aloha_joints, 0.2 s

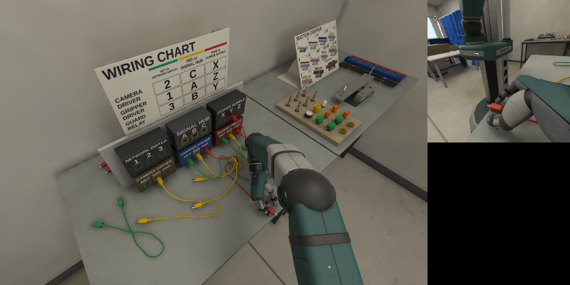R joints -57 64 64 107 -121, 327 343 17, 17 -69 -70, -97 -24 0, 16, tips 15 25 124, 15 68 126, 6 43 74. Torso joints 598. Base. Head 53 49. Camera -12 235 698, 40 52 -75, 79 -61 0
[-0.994, 1.124, 1.119, 1.873, -2.109, 0.16, 0.015, 0.025, 0.124, 0.015, 0.068, 0.126, 0.006, 0.043, 0.074, 0.598, 0.000, 0.000, 0.000, 0.918, 0.849]

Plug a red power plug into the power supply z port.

[-1.000, 1.126, 1.115, 1.875, -2.110, 0.16, 0.015, 0.025, 0.124, 0.015, 0.068, 0.126, 0.007, 0.044, 0.073, 0.598, 0.000, 0.000, 0.000, 0.918, 0.849]
